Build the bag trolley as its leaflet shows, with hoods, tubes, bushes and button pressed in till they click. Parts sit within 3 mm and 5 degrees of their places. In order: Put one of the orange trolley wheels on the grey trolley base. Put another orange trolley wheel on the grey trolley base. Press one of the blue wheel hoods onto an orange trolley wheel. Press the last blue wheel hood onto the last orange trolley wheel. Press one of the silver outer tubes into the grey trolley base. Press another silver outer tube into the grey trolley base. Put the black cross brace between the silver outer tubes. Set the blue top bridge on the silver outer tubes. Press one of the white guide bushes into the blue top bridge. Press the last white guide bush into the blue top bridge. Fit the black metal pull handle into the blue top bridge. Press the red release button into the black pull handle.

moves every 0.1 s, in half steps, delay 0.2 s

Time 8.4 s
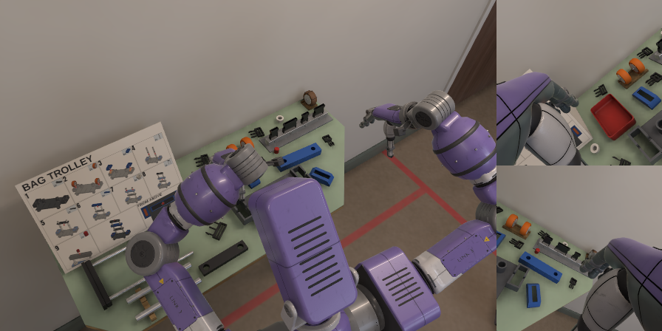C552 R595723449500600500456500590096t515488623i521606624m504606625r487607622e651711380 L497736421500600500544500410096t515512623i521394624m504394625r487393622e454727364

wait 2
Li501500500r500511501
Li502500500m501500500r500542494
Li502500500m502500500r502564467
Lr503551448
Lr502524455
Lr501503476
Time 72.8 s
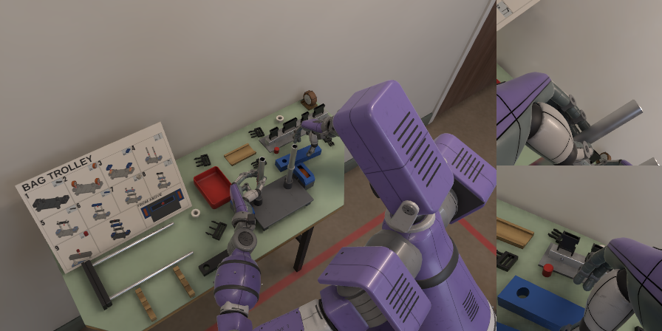C552 R557789497482598490451500587054t515512624i523581625m506581625r490540566e649767468 L517763444565501576576499435012t515467624i523441625m506441625r490457556e504761318

L500510500
L500510500
L498510501
L497510499
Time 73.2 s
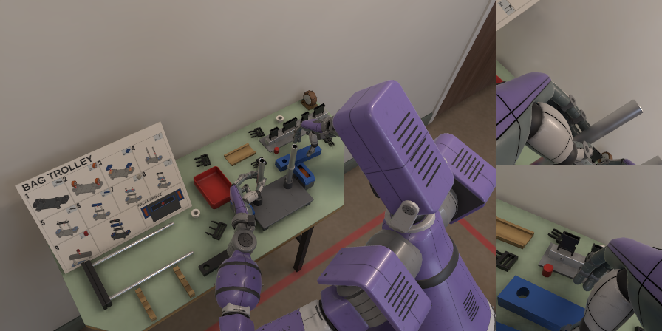C552 R557789497482598490451500587054t515512624i523581625m506581625r490540566e649767468 L517765444565501576576499435012t515467624i523441625m506441625r490457556e506763318

L499512498
L500510500
L500508500
L500510500
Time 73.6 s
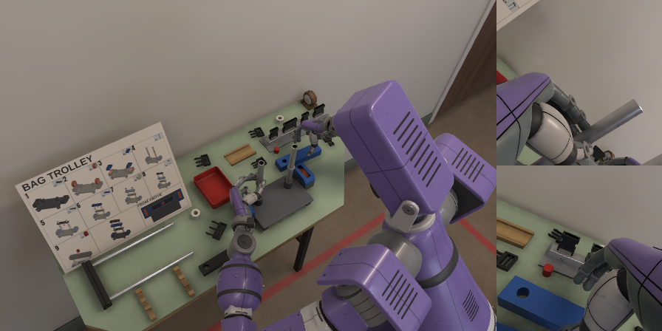C552 R557789497482598490451500587054t515512624i523581625m506581625r490540566e649767468 L516768444565501576576499435012t515467624i523441625m506441625r490457556e508766318

L500510500
L500500500t501476491
hold
hold
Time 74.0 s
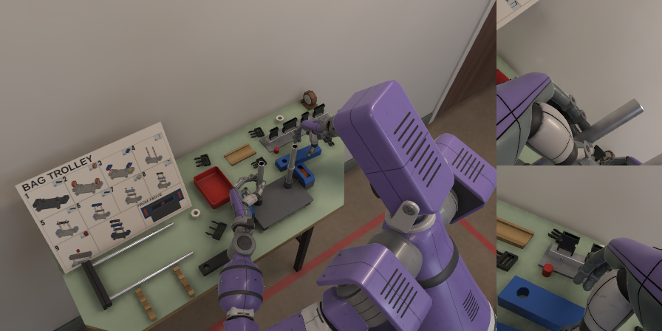C552 R557789497482598490451500587054t515512624i523581625m506581625r490540566e649767468 L517769444565501576576500435012t516467624i523441625m506441625r490457556e509768318

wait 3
L499500498t502479492i498511496m499509496
Lt501490497i499505498m500504498
L497500497t500501500i500499500m501500500
L493500492t500501500m500499500
L485500480t500502500i500499500m500498500
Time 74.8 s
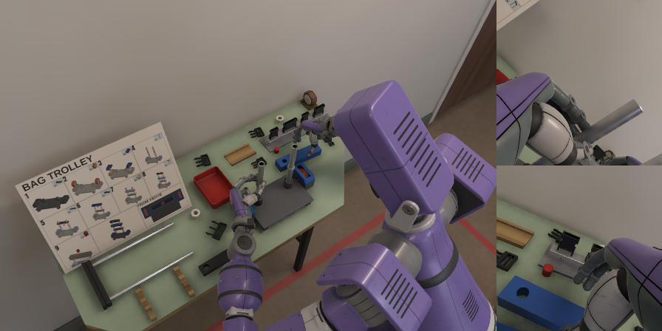C552 R557789497482598490451500587054t515512624i523581625m506581625r490540566e649767468 L517768444565501576576499435012t515468624i523441625m506440625r490457556e509767318

L478498471499502504500t500501500i500498500m500498500
L479498473495508516500t500503500i500495500m500496500r500501501
L484498482490512527500t500508500i500490500m500491500r500502505
L487498487489512531500t500513500i500486500m500486500r500501505
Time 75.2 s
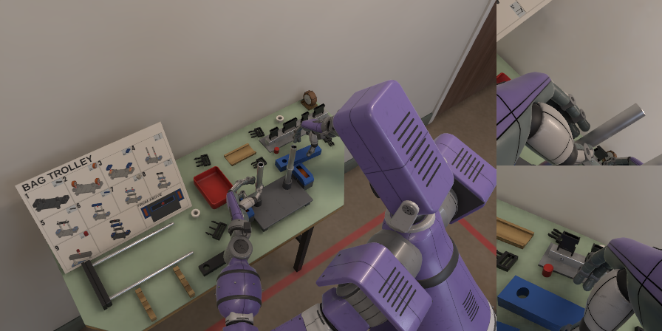C552 R557789497482598490451500587054t515512624i523581625m506581625r490540566e649767468 L514768440566502575575500434016t515470624i523439625m507438625r490457556e510767314

L487498485488512533500t500513500i500487500m500487500r500501505
L489498485488512533500t500508500r500501505
L489498485488512533500r500501504
L491500484488512533500r500501503
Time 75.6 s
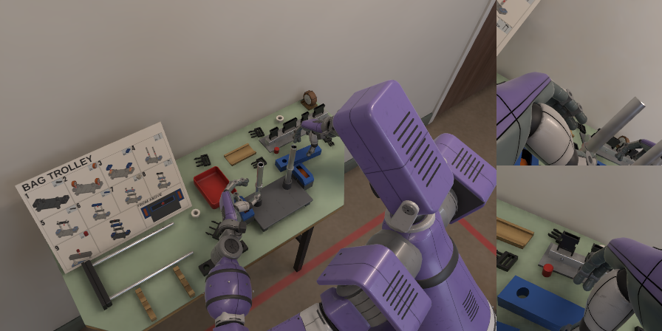C552 R557789497482598490451500587054t515512624i523581625m506581625r490540566e649767468 L511769436569523568568511428041t515481625i523425626m507425625r490458561e505759312

L491502484486512534500
L491502486487510536500
L493502485486510534500e482458497
L492502484486510534500e486460496
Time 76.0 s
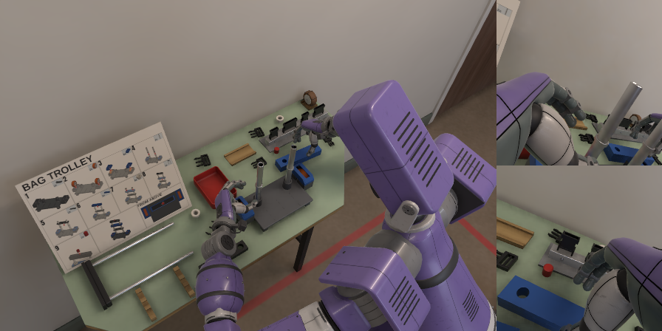C552 R557789497482598490451500587054t515512624i523581625m506581625r490540566e649767468 L508770432566546559557520421048t515485625i523422625m507422625r490460566e500751311

L490504482486508534500e490466495
L492506484486508534500e492472496
L494510483483508533500
L494508481482506535500
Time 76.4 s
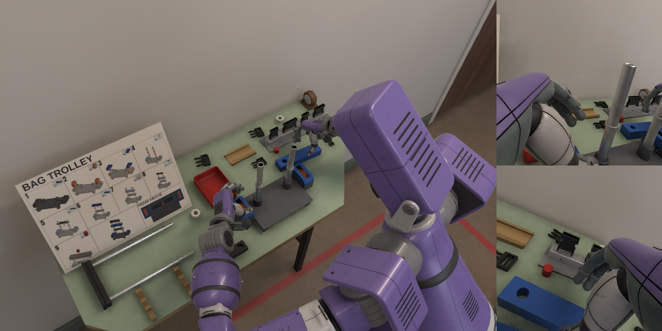C552 R557789497482598490451500587054t515512624i523581625m506581625r490540566e649767468 L506771429557565551547525415048t515485625i523422625m507422625r490460566e497742310

L495508478482506533500
L494508477482504533500
L492510475482504533500
L492512475481502532500
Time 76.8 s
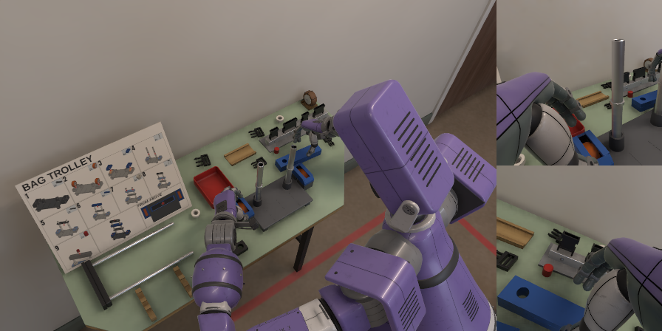C552 R557789497482598490451500587054t515512624i523581625m506581625r490540566e649767468 L504774424537585538535524410048t515485625i523422625m507422625r490460566e496738309

L494512475480500530500
L493514473478498530500
L491516472477496531500
L489520468476492529500
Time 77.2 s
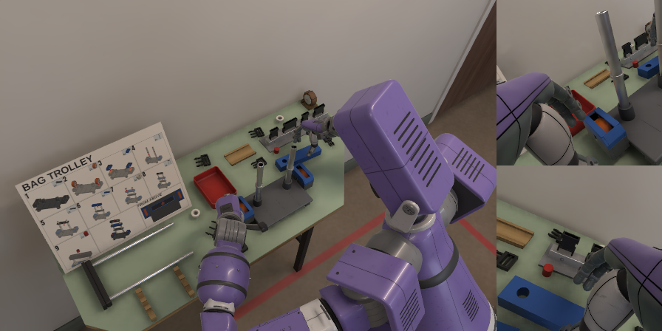C552 R557789497482598490451500587054t515512624i523581625m506581625r490540566e649767468 L501777418516596524529519406048t515485625i523422625m507422625r490460566e496736308

L488524464477488526500
L485528461476482523500
L483532461477478520500
L484536463482474514500e499508509
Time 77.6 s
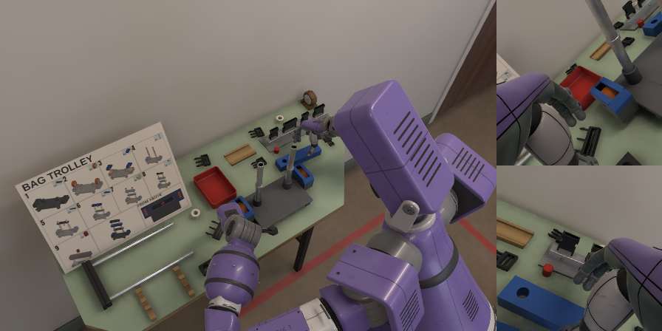C552 R557789497482598490451500587054t515512624i523581625m506581625r490540566e649767468 L498781411496599510530511405048t515485625i523422625m507422625r490460566e496735309

L482536466486470509500
L486532475491472505500
L493528485496480501500
L498518494498490501500
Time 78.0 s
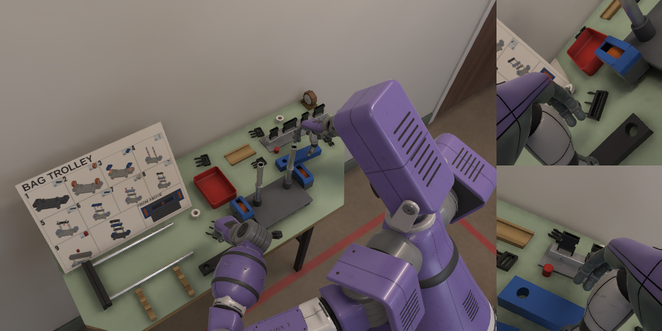C552 R557789497482598490451500587054t515512624i523581625m506581625r490540566e649767468 L494788402483598493546502411048t515485625i523422625m507422625r490460566e496737310

hold
hold
L500500500500500500500
R500502500 L500502500
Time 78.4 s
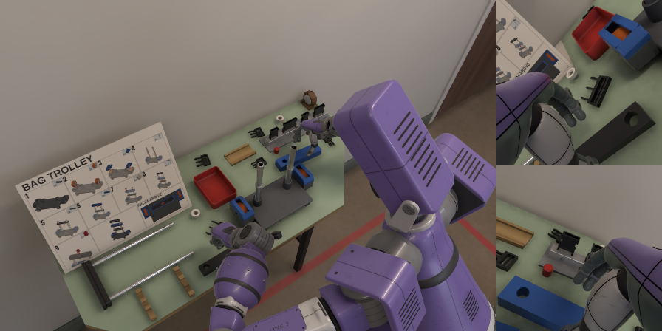C552 R557789497482598490451500587054t515512624i523581625m506581625r490540566e649767468 L493793399483598488557500418048t515485625i523422625m507422625r490460566e496740311

R497514499 L495520497
R495530497 L492538496
R492538496 L492544494
R492538496 L492540496
R494532496 L495522497
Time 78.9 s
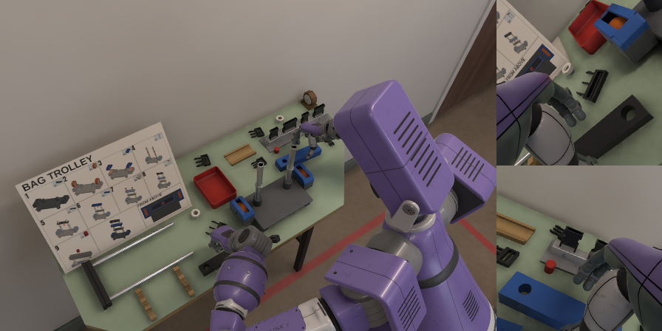C552 R557794497482598490451500587054t515512624i523581625m506581625r490540566e649768467 L492798399483598488557500418048t515485625i523422625m507422625r490460566e497741311

R495528497 L499508498
R497516497
hold
R500500500
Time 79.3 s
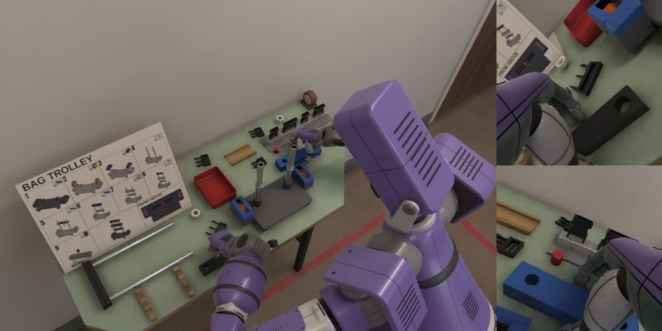C552 R555800496482598490451500587054t515512624i523581625m506581625r490540566e649771465 L491802398483598488557500418048t515485625i523421625m507422625r490460566e498743310

Li501500500
Rt500503500i500497500m500497500 Lt500497500i501503500m500503500
Rt500509500i500492500m500491500 Lt500491500i500508500m500508500
Rt500512500i500488500m500488500 Lt500488500i500512500m500512500
Rt500511500i500488500m500488500 Lt500488500i500513500m500512500
Rt500510500i500494500m500494500 Lt500498500i500503500m500501500
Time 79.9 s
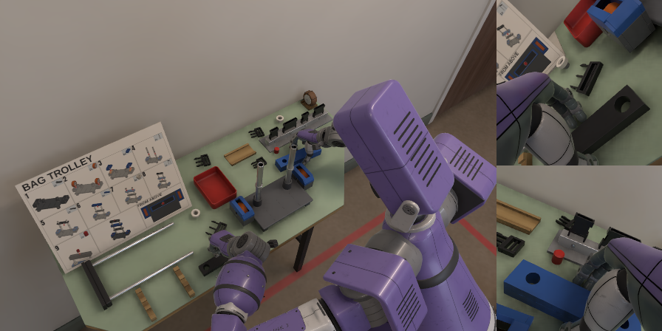C552 R555800496482598490451500587048t515515624i523578626m506578626r490540566e649771465 L491802398483598488557500418043t515482625i524424626m507425625r490460566e498743310

Rt500504499i500498499m500497499 Lt501492498i499503499m499503498r500500499
Rt501517496i499493498m500493497r500501498 Lt502479493i498507497m499508496r500500497
Rt502527491i498487496m500487494r500500497 Lt503469488i498514495m499514494
Rt503531490i498485496m499485494 Lt503472490r500500497
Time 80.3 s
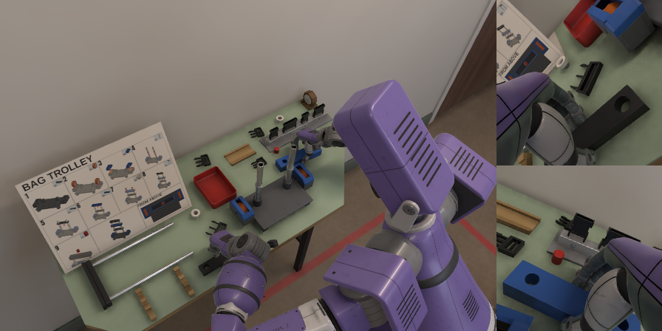C552 R555800496482598490451500587034t515521625i524571626m506570626r490540566e649771465 L491802398483598488557500418028t515475625i524432626m506432625r490460565e498743310

Rt503531489i498483495m499483493r500500497 Lt502472490i499517495m500516494r500500497
Rm499483494r500500497
Lr500500497
Rr500501497
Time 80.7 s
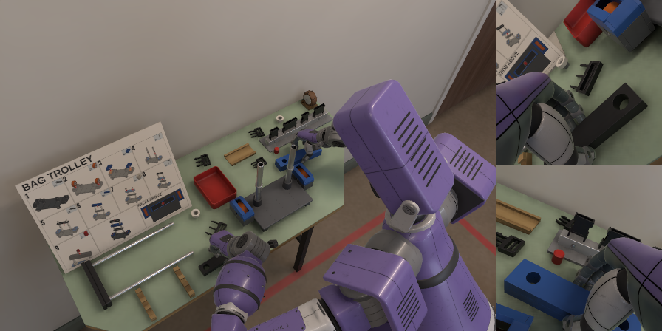C552 R555800496482598490451500587032t516523624i523570625m506570625r490540562e649771465 L491802398483598488557500418026t516473624i524432625m507432625r490460561e498743310

R500496500 L500496500t503471489i497515496r500499497
R498474501 L500474500
R498448501t502531490r500501498 L501448504
R498422501 L508424512r500499499e485472513
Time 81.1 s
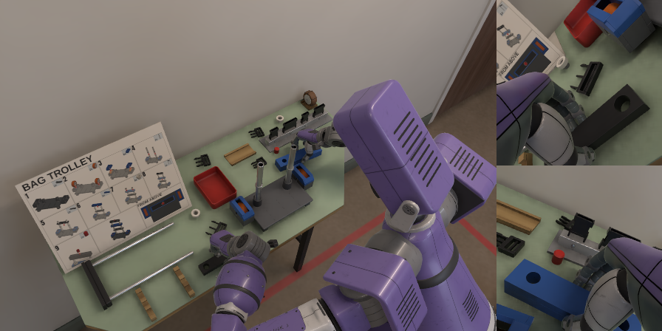C552 R555800496482598490451500587032t516523624i523570625m506570625r490541559e649771465 L491802398483598488557500418026t515473624i524433625m507432625r490460558e498743310

R500406500 L518410522e482472527
R502398499r500501498 L523408532e478474543
R503394501 L526410540r500499499e479476557
R499396503 L531412544e478476568
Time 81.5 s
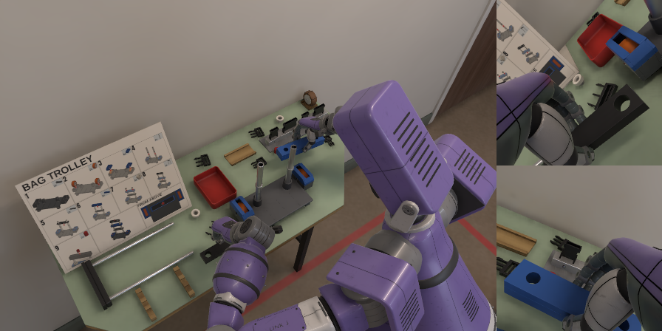C552 R555782496482598490451500587032t515523624i523570625m506570625r490542557e646767469 L493785402483598488557500418026t515473624i523432625m507432625r490458557e495738313

R495402504 L534414546e480472574
R496420501 L535416548e485470581
R500442500e482464523 L533418550e490466583
R502472499e496474514 L533420548e493462582
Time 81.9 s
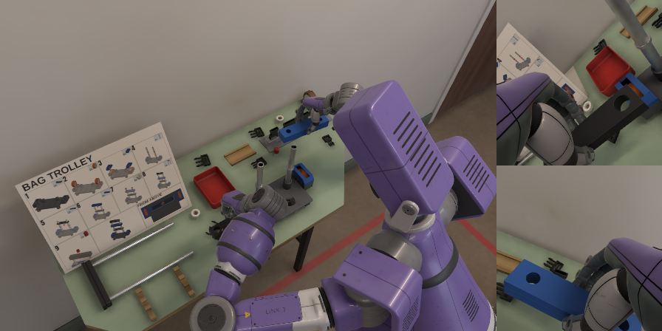C552 R555763496482598490451500587032t515523624i523570625m506569625r490543555e638759477 L499768410483598488557500418026t515473624i523432625m507432625r490457556e491733327

L537420549e498446577
R500498500 L541424554e503420573
L543434560e511412570
L548442568e521416575
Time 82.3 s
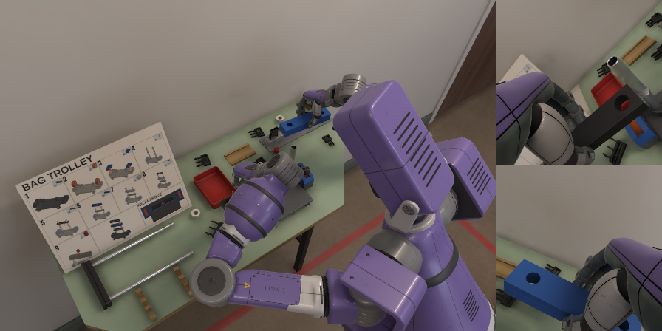C552 R555755496482598490451500587032t515523624i523570625m506569625r490543555e636754480 L508748422483598488557500418026t515473624i523432625m507432625r490457556e489723344

L552454574e531430580
Re499500498 L555464579e539436580
L555478577502500499500e542454575
L552504574e541482573
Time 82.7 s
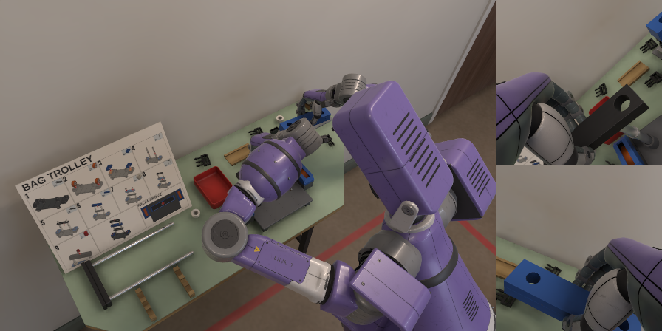C552 R555755496482598490451500587032t515523624i523570625m506569625r490543555e635755480 L519737437483598488557500418026t515473624i523432625m507432625r490457556e494705362

L542526564
L523540539
L504544513
L498528501
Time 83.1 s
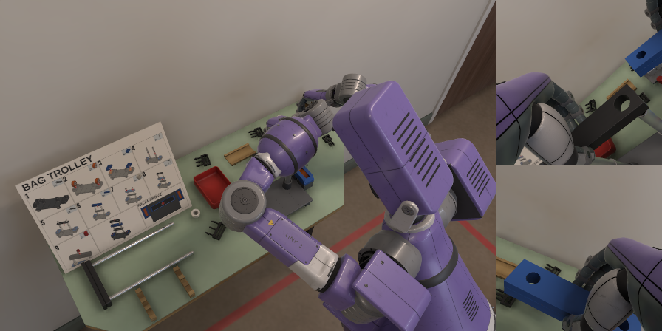C552 R555755496482598490451500587032t515523624i523570625m506569625r490543555e635755480 L529739452483598488557500418026t515473624i523432625m507432625r490457556e503700377

hold
hold
hold
L499502498501502497500
